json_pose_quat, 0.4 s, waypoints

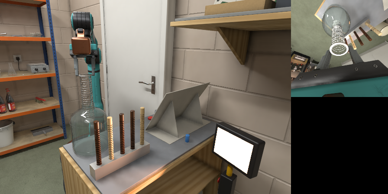R 592 -288 385, 30 -16 -94, 48 88 0, 56. Camera 1347 -599 517, -72 63 -29, 65 76 1
{"arm": {"position": [0.592, -0.288, 0.385], "rotation": [0.167, 0.242, 0.955, -0.040], "gripper": 0.056}}

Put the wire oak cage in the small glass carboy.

{"arm": {"position": [0.592, -0.287, 0.290], "gripper": 0.046}}
